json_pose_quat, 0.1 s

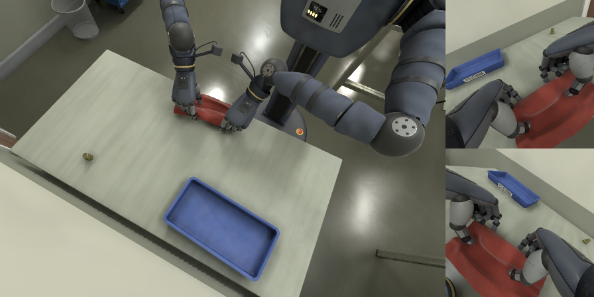R 464 -207 907, -9 21 -97, 92 38 0, 29, tips 15 17 125, 15 78 126, 6 43 74, -10 40 66, -22 39 59. L 443 -106 901, 1 -31 -95, -100 -5 0, 31, tips 15 -15 124, 15 -78 125, 6 -43 74, -10 -40 66, -22 -39 59. Camera 756 48 1536, -33 -16 -93, -54 84 5
{"right": {"position": [0.464, -0.207, 0.907], "rotation": [0.094, -0.553, -0.826, -0.061], "gripper": 0.029, "thumb": [0.015, 0.017, 0.125], "index": [0.015, 0.078, 0.126], "middle": [0.006, 0.043, 0.074], "ring": [-0.010, 0.040, 0.066], "little": [-0.022, 0.039, 0.059]}, "left": {"position": [0.443, -0.106, 0.901], "rotation": [0.109, 0.715, -0.682, 0.113], "gripper": 0.031, "thumb": [0.015, -0.015, 0.124], "index": [0.015, -0.078, 0.125], "middle": [0.006, -0.043, 0.074], "ring": [-0.010, -0.040, 0.066], "little": [-0.022, -0.039, 0.059]}}

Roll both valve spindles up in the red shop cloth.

{"right": {"position": [0.464, -0.208, 0.921], "gripper": 0.031, "thumb": [0.015, 0.015, 0.125], "index": [0.015, 0.079, 0.126], "middle": [0.006, 0.043, 0.075], "ring": [-0.010, 0.040, 0.065], "little": [-0.021, 0.039, 0.059]}, "left": {"position": [0.443, -0.106, 0.903], "ring": [-0.009, -0.040, 0.066], "little": [-0.022, -0.039, 0.060]}}
